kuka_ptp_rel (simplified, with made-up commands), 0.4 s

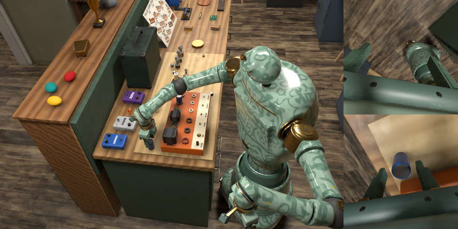R joints 77 28 -58 75 110 -128 -58, 598 -211 872, 0 0 -100, -62 -79 0, 56. L joints 112 74 -81 108 151 -137 87, 440 400 1043, 0 0 -100, 0 -100 0, 110. Torso joints 256. Base. Camera 747 748 2079, -19 -66 -73, -93 37 -8

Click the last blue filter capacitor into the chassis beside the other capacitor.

R: PTP_REL {A1 -1.96, A2 -0.31, A3 0.37, A4 -0.53, A5 -2.98, A6 2.27, A7 -2.05}
